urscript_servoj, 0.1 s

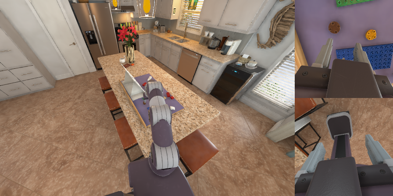R joints -15 1 6 125 0 48 15, 330 -114 1221, 0 0 -100, 0 -100 0, 94. L joints 82 58 14 62 -2 31 7, 133 759 1008, 1 26 -97, 100 -4 0, 50. Torso joints 864. Base. Head 76 45. Camera -40 82 1743, 17 69 -71, 97 -24 0
servoj([-0.2620, 0.0116, 0.1095, 2.1852, 0.0023, 0.8360, 0.2604]) # right
rq_move(0) # right
servoj([1.4352, 1.0122, 0.2449, 1.0775, -0.0425, 0.5465, 0.1245]) # left
rq_move(120) # left
set_torso([0.864])
set_base([0.000, 0.000, 0.0000])
set_head([1.3272, 0.7809])

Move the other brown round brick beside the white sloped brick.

servoj([-0.2621, 0.0123, 0.1096, 2.1846, 0.0011, 0.8358, 0.2612]) # right
servoj([1.4844, 1.0801, 0.2188, 1.0031, -0.0215, 0.5438, 0.0627]) # left
rq_move(107) # left
set_base([0.000, 0.000, 0.0001])
